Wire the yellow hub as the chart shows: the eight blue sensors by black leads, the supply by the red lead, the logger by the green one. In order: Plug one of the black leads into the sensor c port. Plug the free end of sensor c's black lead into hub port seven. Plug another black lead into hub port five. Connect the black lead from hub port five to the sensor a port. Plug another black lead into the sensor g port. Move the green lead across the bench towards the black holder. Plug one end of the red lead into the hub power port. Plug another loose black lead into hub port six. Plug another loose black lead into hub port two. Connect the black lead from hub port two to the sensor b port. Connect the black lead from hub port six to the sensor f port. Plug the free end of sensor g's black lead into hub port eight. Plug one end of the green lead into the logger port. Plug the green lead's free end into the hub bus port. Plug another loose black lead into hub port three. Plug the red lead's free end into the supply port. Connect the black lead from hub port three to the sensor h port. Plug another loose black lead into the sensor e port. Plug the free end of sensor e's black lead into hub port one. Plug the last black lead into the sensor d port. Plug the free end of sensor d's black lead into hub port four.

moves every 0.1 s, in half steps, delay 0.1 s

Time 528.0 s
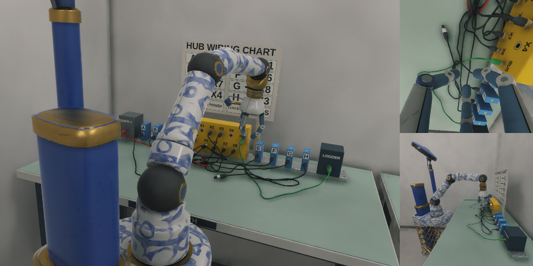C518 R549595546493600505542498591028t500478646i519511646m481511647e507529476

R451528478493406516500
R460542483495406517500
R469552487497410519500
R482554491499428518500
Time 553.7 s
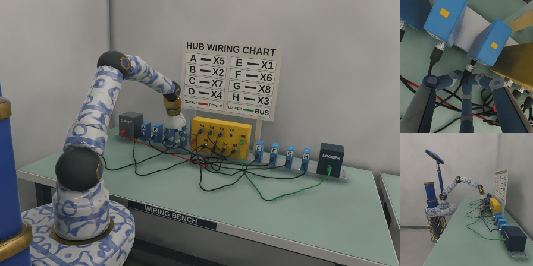C518 R485621589512595530593500464008t500484647i505508645m492506644e438534505

Rt500516492i490489492m510493493
Rt500518491i488488490m512492492
Rt500519490i486487489m514491491
hold
Rt500525485i479483482m521486484
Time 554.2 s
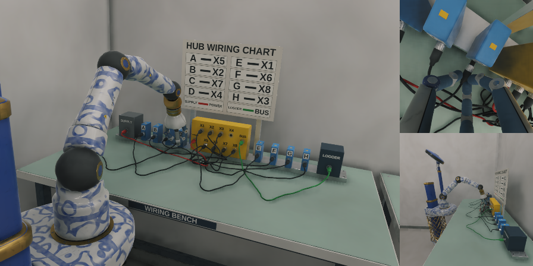C518 R486620590512595530593500464007t500484647i505508644m492506644e439534506

R503498506t500527483i477482479m523485481
R503496508
R505496507i478481479
R506496509t500527484
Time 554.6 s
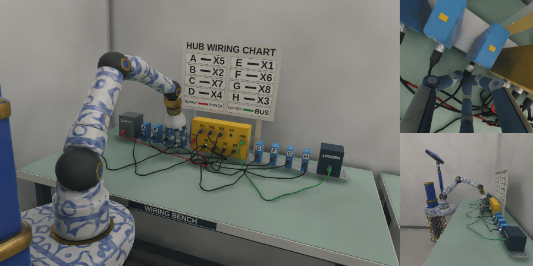C518 R486620590512595530593500464007t500485647i503508644m493506643e439535506

R506498511
R509498515
R511496516
R511496516
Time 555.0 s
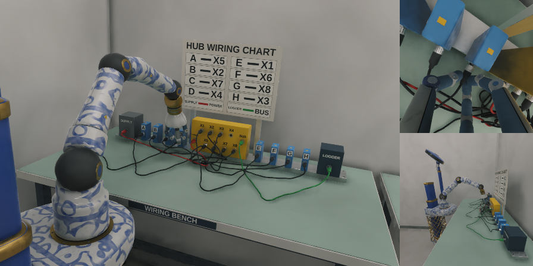C518 R486620591511595530593500464006t500485647i503508644m492506643e439536507

R508498513
R508496513
R508496511
R505498507
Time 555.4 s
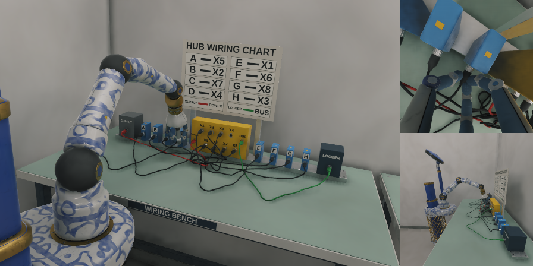C518 R486620592511595529593500464007t500484647i502508643m492505643e440537508

R502498502
R500498498
R499498496
R499498496
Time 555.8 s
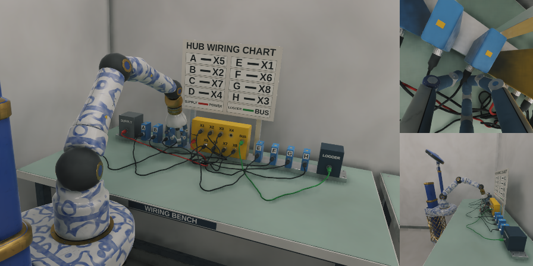C518 R486620592512595530593500464006t500485647i503508644m492506643e439536507

R499498496
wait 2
R500498498t500524486i480484482m520487484
R500498500t500513493i493492493m508494494
Rt500499498i509501500m494502501
R500496498t500494499i514505502m488505503
R499490494t500493499i514504503
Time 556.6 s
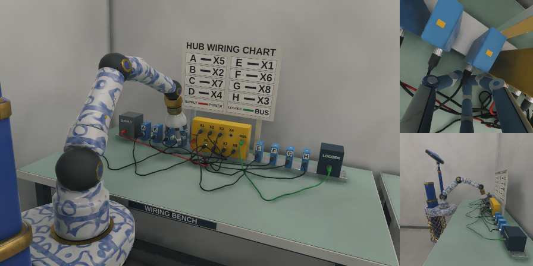C518 R486620592512595530593500464011t500483646i506509643m491507643e439535507

R496484491t500494500i512502503m490504503
R496474487t500498500i505500501m496502501
R493460483t500500501m499501501
R489442472t500501501
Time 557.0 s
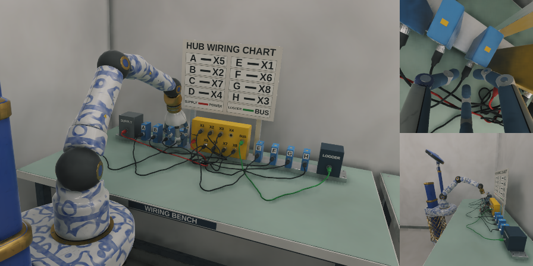C518 R486615589512594531593500464030t500477646i519511646m480511647e438532503

R482430458m501500500
R478428443
R476436437
R478456443
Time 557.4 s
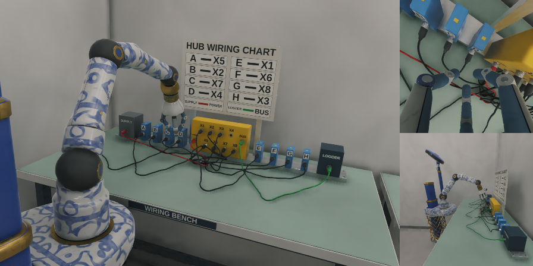C518 R482603581512594531593500464029t500478647i519511646m481511647e435524495

R484474456
R489488475
R496496491498498498500
hold
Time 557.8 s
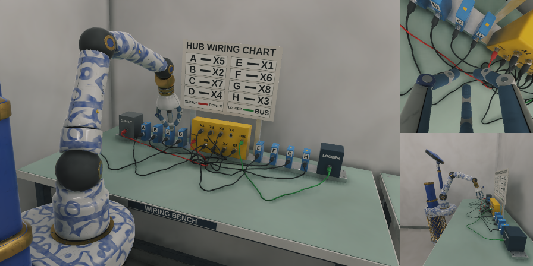C518 R479597572512594531593501463029t500478647i519511646m481511647e433518485

R500500500498500500500
hold
hold
B500501500
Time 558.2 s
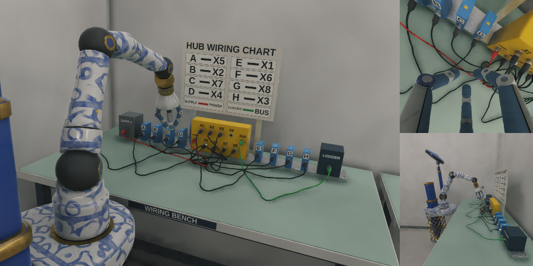C518 R479597572512595530593500464029t500478647i519511646m481511647e433518485

B498507500
B496516500
B494524500
B494526500
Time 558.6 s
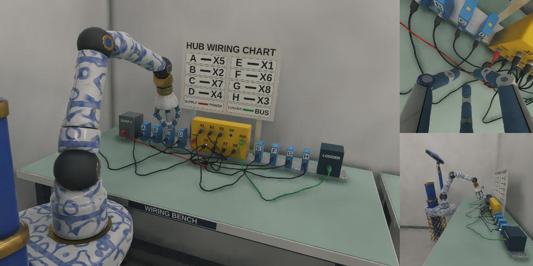C518 R476597573511595530593500464029t500478647i519511646m481511647e430518486

B495521500
B498511500
hold
hold
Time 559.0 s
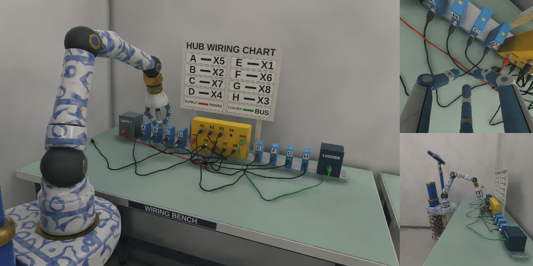C518 R467597576512595530593500464029t500478647i519511646m481511647e422518489

hold
hold
hold
R487496504500496500500
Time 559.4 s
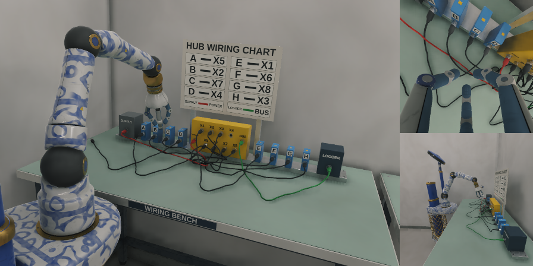C518 R468597576512595530593500464029t500478647i519511646m481511647e422518489

R472494511498492500500
R453492519498486500500
R438492526496482499500
R417492533496476499500
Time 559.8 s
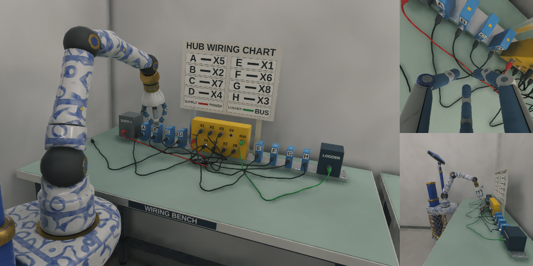C518 R461596579510595530596500471029t500478647i519511646m481511647e419518490

R400494541496470501500
R392496542496468501500
R394496542496468501500
R392498544496468501500
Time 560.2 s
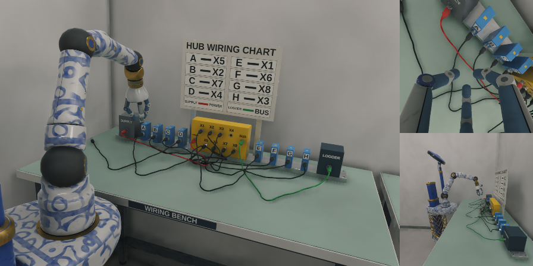C518 R442594586505596528599498489029t500478647i519511646m481511647e416520492

R392500544496468503500
R392506544498468502500
R394512542498468502500
R398526541500468502500
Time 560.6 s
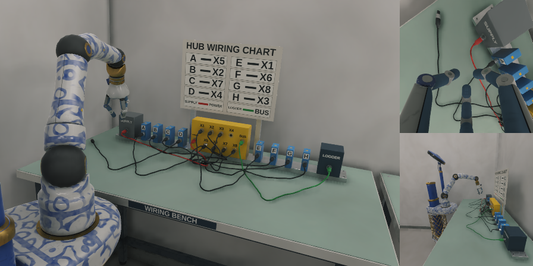C518 R420595595498597526599498512029t500478647i519511646m481511647e411525499

R404540540500468502500
R415562534501468504500
R428578529501470504500
R457578518502478502500
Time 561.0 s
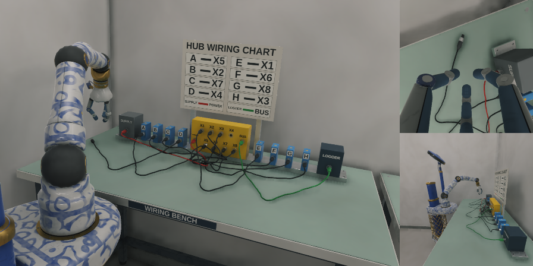C518 R399603603492597523594499535029t500478647i519511646m481511647e406534508

R477568508502488502500
R490552502
R498536500
R500518500
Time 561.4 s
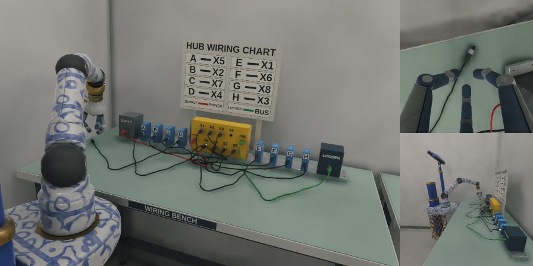C518 R392618606489597523589500545029t500478647i519511646m481511647e405540513

hold
hold
hold
R497508509
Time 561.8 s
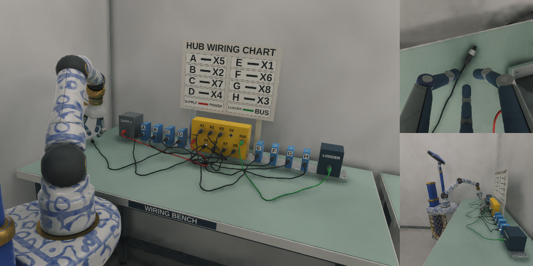C518 R392620606489597523589500545029t500478647i519511646m481511647e405540513

R493518518
R487534527
R485542529
R490542522
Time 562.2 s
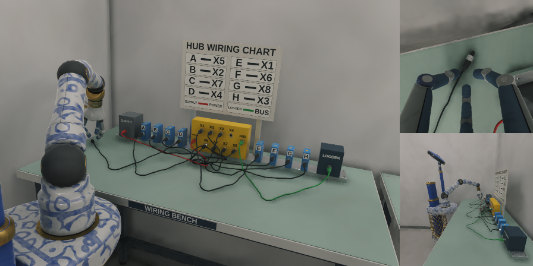C518 R390625610489597523589500545029t500478647i519511646m481511647e404545516

R496530511
R499520504
R498512502
hold
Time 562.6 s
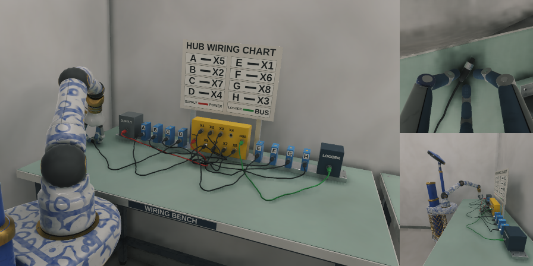C518 R389631613489597523589500545028t500478647i519511646m481511646e403550520

hold
R500504500497500505500t500504500i498499501m501499501
R500508500493500507500t500506500i496498501m503498501
R502510502492500510500t500506500i496497500
